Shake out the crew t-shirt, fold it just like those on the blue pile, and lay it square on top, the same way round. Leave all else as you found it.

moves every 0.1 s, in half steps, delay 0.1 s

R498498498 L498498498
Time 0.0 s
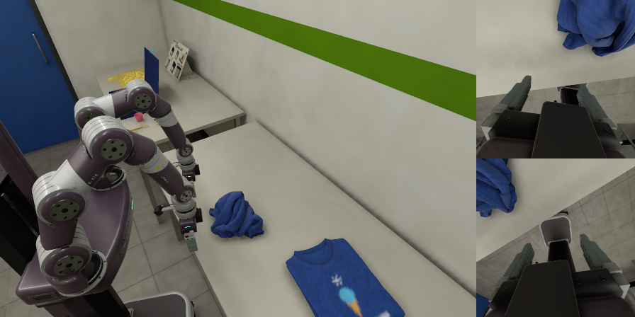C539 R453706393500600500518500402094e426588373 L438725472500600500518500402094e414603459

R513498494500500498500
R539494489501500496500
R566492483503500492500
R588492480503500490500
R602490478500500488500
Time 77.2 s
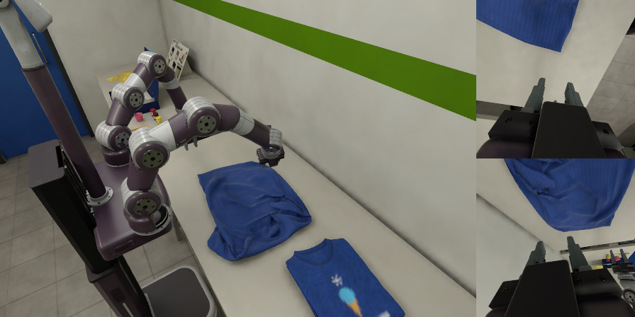C539 R523687465501586551404514478045e471598412 L427720543500600500415500448042e410599519

R465540402482484498500 L509514489500502500500
R463542402480484499500 L507514489500502498500
R461542402480482499500 L507516489500504498500
R463542404480482499500 L508518487500504500500
R461546406478480499500 L510518487
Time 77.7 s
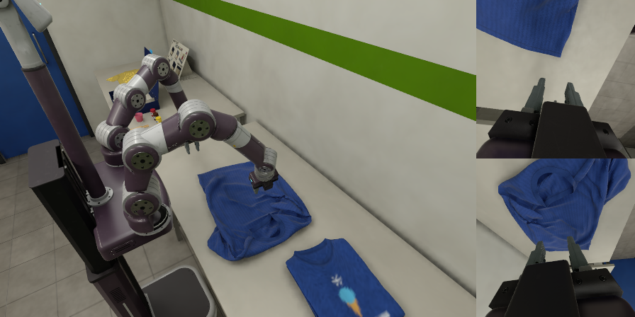C539 R514698440496593537408511462045e469596404 L430724540500600500413500451042e413602520

R458552411475480497500 L510522487500502500500
R457558417475482497500 L510524487500504500500
R457562423477488497500 L512526484500506498500
R458566429481496496500 L514528482502506498500
R459572435483500494500 L514528482
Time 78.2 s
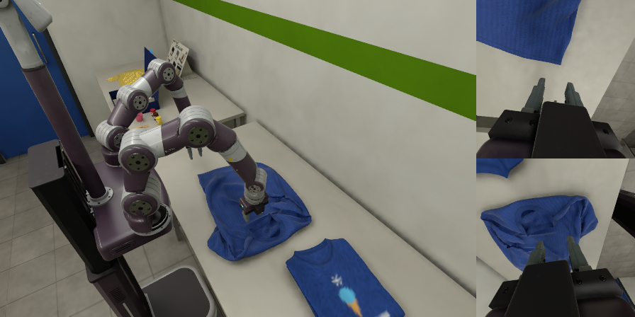C539 R504713418494598518415505448045e470598400 L433731537500600499411500454042e418607520

R458576441483500494500 L514528482500504500500
R459580447481500494500 L514530484500506500500
R460580455481500494500 L514534482500506500500
R468566470485500496500 L512528484
R476548483489500495500e524536513 L508518487500502498500
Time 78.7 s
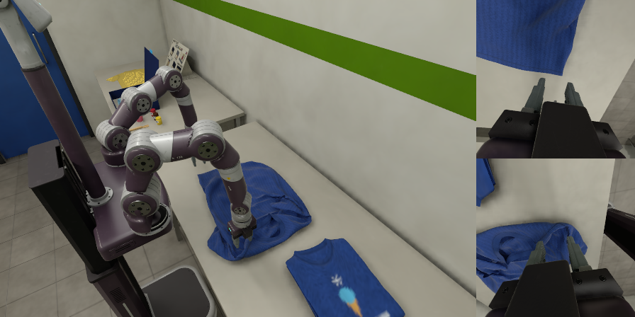C539 R494734405498600504414500448045e475608399 L437739532500600500409499458042e424614520

R487524492e513520510
R494506497498500498500e505508505
Re502502502 L498498500
hold
R498500498
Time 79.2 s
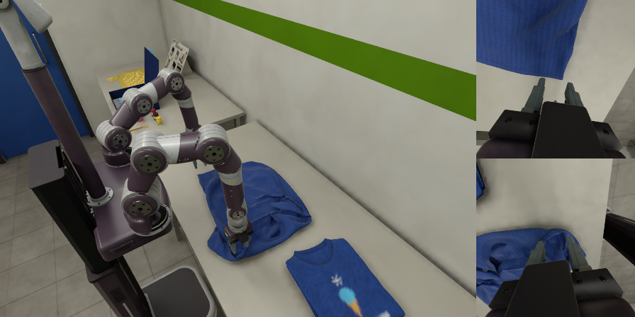C539 R492738403500600500415500448045e478612400 L438741531500600500409500458042e425616519

hold
R498506498 L498504498
R498520500 L498518498
R498540502 L500534498500496500500
R499556504 L502550500500494500500
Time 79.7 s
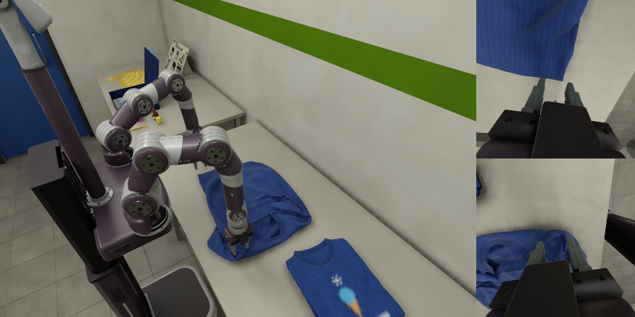C539 R492741403500600500414500448045e479614401 L438744531500600500409500458042e426618520

R497566504 L502558500502494500500
R495566505 L500560498502494500500
R494558503 L498552498502494500500
R498544500 L498538498
R498526500 L498522500500498500500
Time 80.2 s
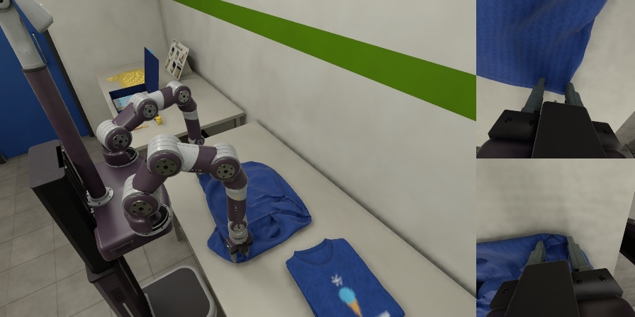C539 R491758405499600500415499448045e484630403 L438759531500600500412500453042e429631522

R498510498
R498502498
Re477506495
R498502498500500502497
R498502498500500502490e475506495
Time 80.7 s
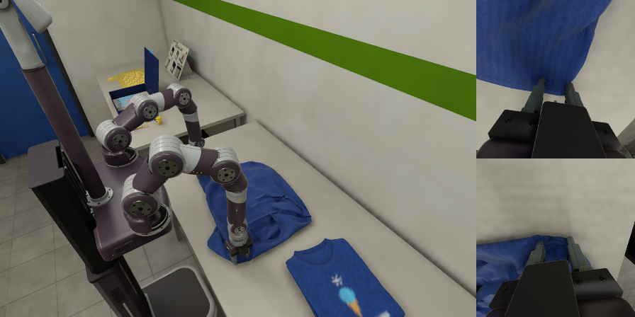C539 R491760405500600500415500448045e485633403 L438760531500600500412500452042e429634522

R496502499500500502505
R496502499500500500509
R498502500500500500500
Re471506496
Re471506494
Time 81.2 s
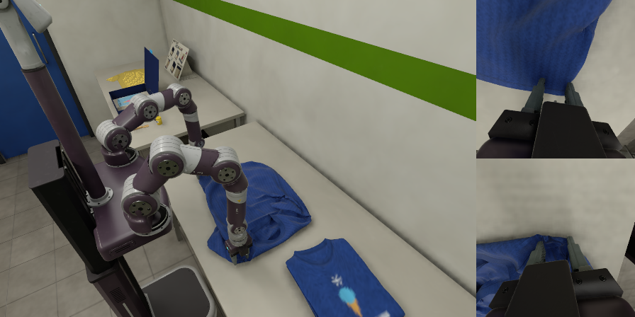C539 R491760405501600500414501448045e485633403 L438760531500600500412500452042e429634522

R498502498e477506493
Re479506495
Re483506496
Re488504498
Re488504498
Re516502502 Le500500498
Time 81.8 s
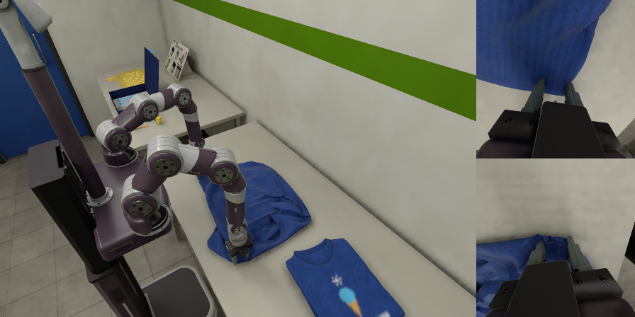C539 R491760405501600500415501448045e483633403 L439760531500600500412500452042e429634522

hold
R498502498500500502497 L500500498500500500497
R498502498
R498504498500500502497 L498500498500500500497
hold
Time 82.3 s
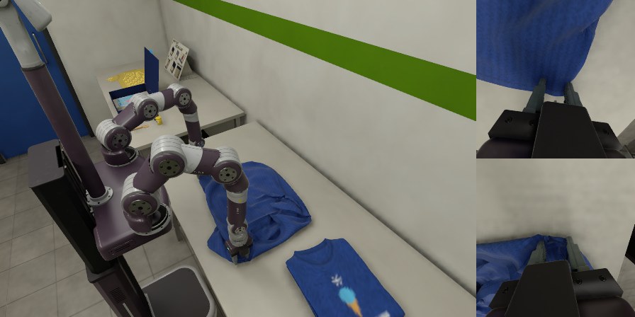C539 R491760405501600501415501448039e485633403 L439760531500600500412500452036e429634522

R496504497498500502497 L498502500500500500497
hold
R496504499498500502497 L498500498500500500497
hold
R496504499498500502497 L500500498500500500497
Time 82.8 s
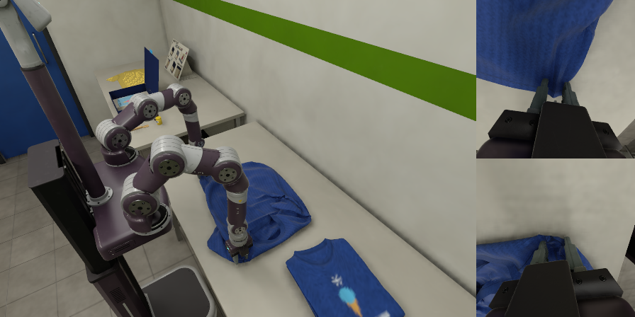C539 R492760405501600501415501448034e486633403 L438761531500600500412500452030e429635522

hold
R496504497498500502497 L498500498500500500497
hold
R496504499500500502497 L498502500500500500497
hold
